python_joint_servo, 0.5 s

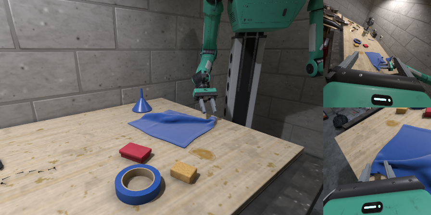R joints -38 -3 11 112 -137 32 -50, 346 -263 53, 77 19 -62, 23 -97 -1, 40. L joints -4 12 1 111 94 -75 132, 473 117 307, 23 -97 -7, -88 -24 40, 110. Torso joints 637. Camera 1143 -364 323, -94 -15 -31, -15 99 -1
right.servo_j([-0.659, -0.056, 0.184, 1.963, -2.383, 0.553, -0.877])
right.gripper.move(0.040)
left.servo_j([-0.066, 0.212, 0.021, 1.934, 1.636, -1.311, 2.312])
left.gripper.move(0.110)
torso.move(0.637)

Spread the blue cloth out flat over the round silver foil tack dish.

right.servo_j([-0.791, -0.116, 0.333, 2.159, -2.387, 0.607, -0.761])
